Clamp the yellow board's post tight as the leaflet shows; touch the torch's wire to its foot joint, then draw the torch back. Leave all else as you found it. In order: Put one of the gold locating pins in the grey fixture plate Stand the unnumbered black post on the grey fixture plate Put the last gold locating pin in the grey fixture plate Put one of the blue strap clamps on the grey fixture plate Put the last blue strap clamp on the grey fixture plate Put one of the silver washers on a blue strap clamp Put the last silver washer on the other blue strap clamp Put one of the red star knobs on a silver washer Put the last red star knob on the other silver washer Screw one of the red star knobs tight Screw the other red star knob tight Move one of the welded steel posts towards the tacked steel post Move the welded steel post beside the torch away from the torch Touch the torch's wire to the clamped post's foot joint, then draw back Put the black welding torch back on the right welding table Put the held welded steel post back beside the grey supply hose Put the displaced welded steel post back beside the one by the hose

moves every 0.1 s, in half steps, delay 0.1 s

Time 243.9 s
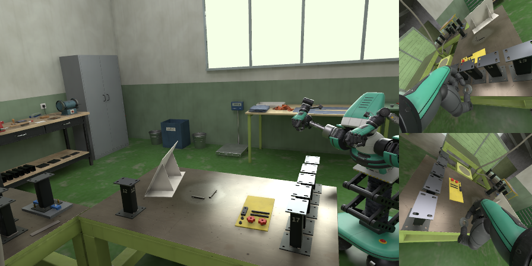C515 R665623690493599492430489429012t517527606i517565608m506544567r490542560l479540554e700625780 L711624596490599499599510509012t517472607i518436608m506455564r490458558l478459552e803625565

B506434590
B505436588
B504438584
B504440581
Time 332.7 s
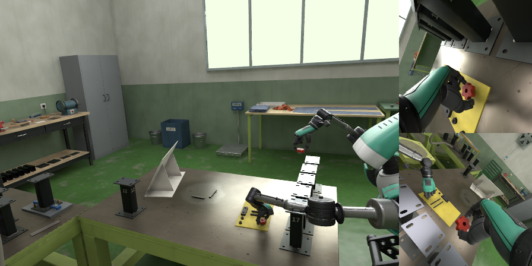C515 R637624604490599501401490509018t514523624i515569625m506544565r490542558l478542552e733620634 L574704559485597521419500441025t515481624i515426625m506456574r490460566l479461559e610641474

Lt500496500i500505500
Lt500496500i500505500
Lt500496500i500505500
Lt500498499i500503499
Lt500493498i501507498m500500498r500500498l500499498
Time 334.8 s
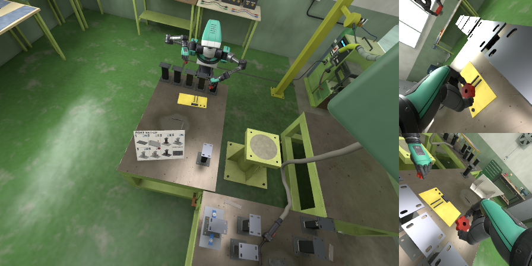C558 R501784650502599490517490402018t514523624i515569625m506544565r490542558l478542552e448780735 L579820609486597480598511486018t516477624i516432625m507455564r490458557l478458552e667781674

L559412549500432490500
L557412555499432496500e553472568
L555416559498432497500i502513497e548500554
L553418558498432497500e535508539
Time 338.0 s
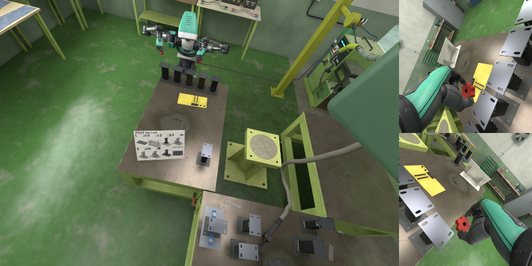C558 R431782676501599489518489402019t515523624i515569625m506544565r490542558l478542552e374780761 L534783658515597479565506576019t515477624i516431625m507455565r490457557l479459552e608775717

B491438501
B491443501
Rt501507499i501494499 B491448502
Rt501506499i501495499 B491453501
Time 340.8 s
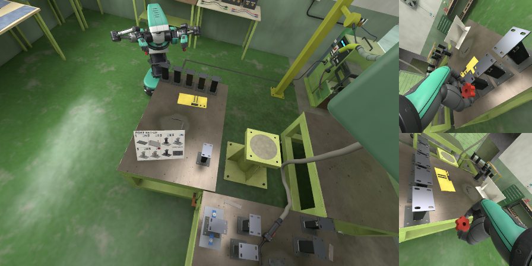C558 R399784664507599492568489428019t515523624i515569625m506544565r490542558l478542552e308779701 L495784706525596492512505599019t516477624i515431626m507455565r490458558l479459552e523776802

B506437592
B505435592
B505434592
B505435591
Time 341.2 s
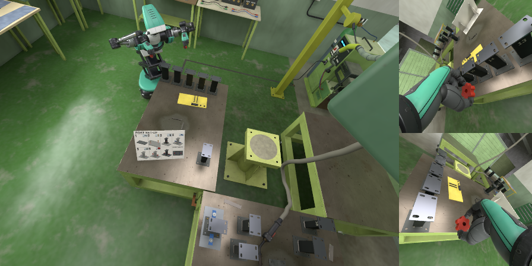C558 R410784657509599494583489445019t515523624i515569625m506544565r490542558l478542552e312779677 L494783719527596497490506599019t516477624i515431626m507455565r490458558l479459552e504775816

B506436590
B505437588
B505439586
B504441583
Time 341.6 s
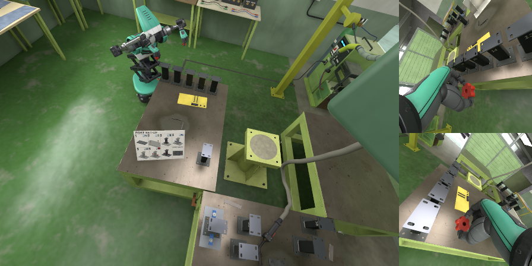C558 R427784651510599497595490470019t515523624i515569625m506544565r490542558l478542552e328779640 L490784735526596505463505593019t516477624i515431626m507455565r490458558l479459552e468775832

B504443579
B503446575
B503450570
B503454566
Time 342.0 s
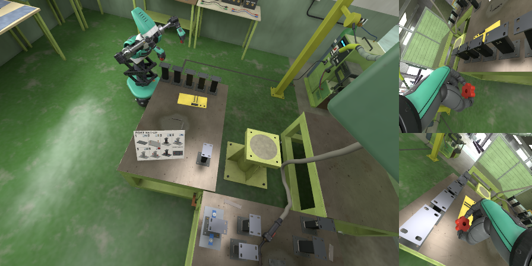C558 R439784650510599499599490491019t515523624i515569625m506544565r490542558l478542552e345779619 L483784746524596511443505582019t516477624i515431626m507455565r490458558l479459552e442775836

B503458560
B502462554
B501466547
B501470541
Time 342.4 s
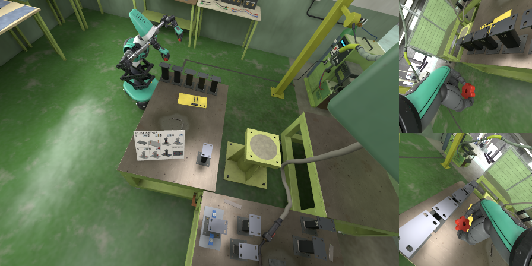C558 R448784652510599501599490506019t515523624i515569625m506544565r490542558l478542552e357779608 L478784752523596514432505573019t516477624i515431626m507455565r490458558l479459552e427775835

R498498501 B501475534
B501481527
B500487519
B500491512
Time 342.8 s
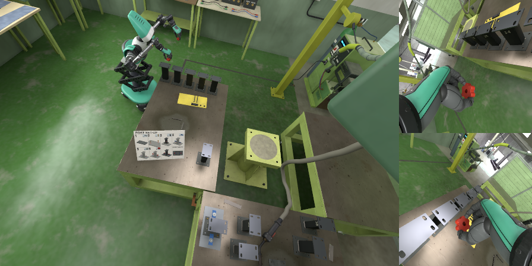C558 R455784653510599502598489517019t515523624i515569625m506544565r490542558l478542552e369780600 L473784756521596517424505565019t516477624i515431626m507455565r490458558l479459552e412775833

hold
B500496501
B500493500
B500487500
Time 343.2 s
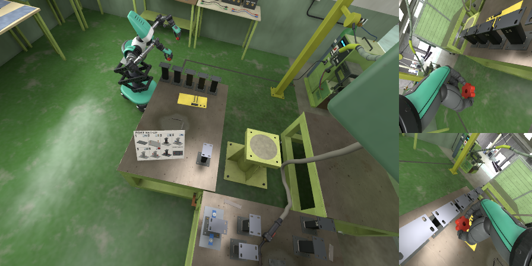C558 R455784653510599502598490518019t515523624i515569625m506544565r490542558l478542552e370780598 L472784756521596517424505564019t516477624i515431626m507455565r490458558l479459552e411775832

B500482500
Lt499494499 B500477500
B500472500
B500467500
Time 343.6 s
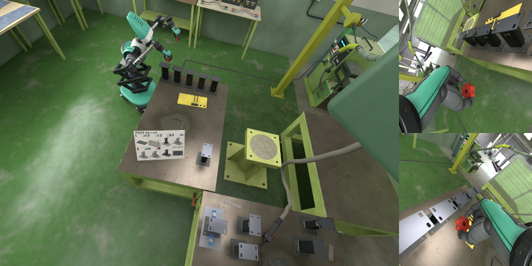C558 R454784647510599502598490518019t515523624i515569625m506544565r490542558l478542552e369780592 L471784750521596517423505564019t515477624i515431626m507455565r490458558l479459552e410775826

B500461500
B500457501
B500452500
B500448500
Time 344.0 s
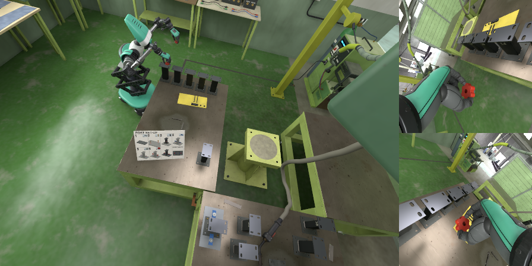C558 R452784632510599502598490518019t515523624i515569625m506544565r490542558l478542552e367780577 L469784736521596517423505564019t515477624i515431626m507455565r490458558l479459552e408775812

B500444500
B500441501
B500437501
B500434501
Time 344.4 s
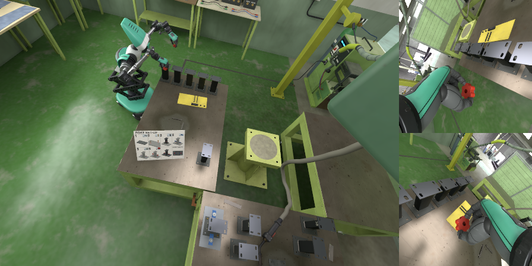C558 R448784608510599502598490518019t515523624i515569625m506544565r490542558l478542552e362780550 L465784711521596517423505564019t515477624i515431626m507455565r490458558l479459552e403775784

B500431501
B500429500
B500426500
B500425500
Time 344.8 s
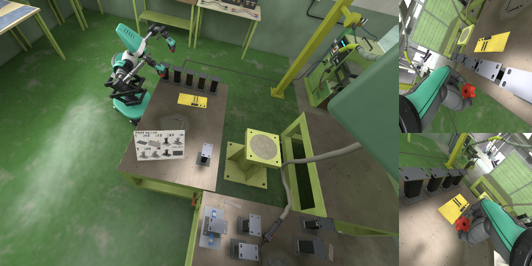C558 R444784580510599502598490518019t515523624i515569625m506544565r490542558l478542552e358780522 L460784684521596517423505564019t515477624i515431626m507455565r490458558l479459552e398775756

B500423501
B500423501
B501422501
B501422501
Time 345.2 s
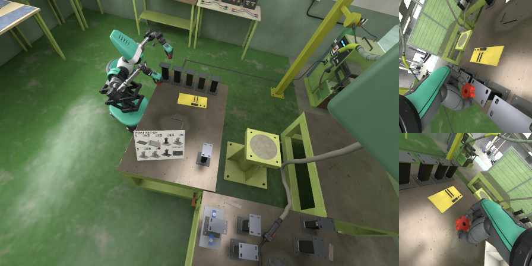C558 R440784554510599502598489519019t515523624i515569625m506544565r490542558l478542552e355780499 L456784657520596517423505564019t515477624i515431626m507455565r490458558l479459552e394775733

B500421501
B499422501
B500423500
B500425500
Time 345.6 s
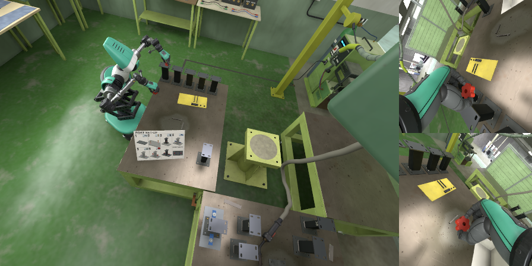C558 R434784519510599502598489519019t515523624i515569625m506544565r490542558l478542552e349780460 L450784623520596517423505564019t515477624i515431626m507455565r490458558l479459552e388775695

B500426501
B500428501
Lt502494499 B500430501
B500433500
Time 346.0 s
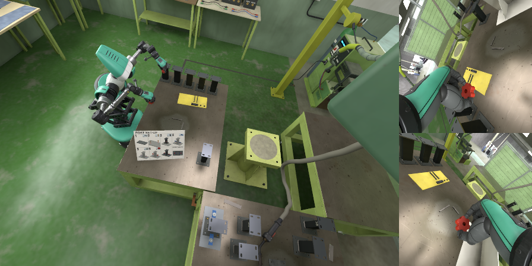C558 R430784490510599502598489519019t515523624i515569625m506544565r490542558l478542552e345780432 L446784594520596517423505563019t515477624i515431626m507455565r490458558l479459552e383775666

B500436500
B500439500
B500443501
B500447501
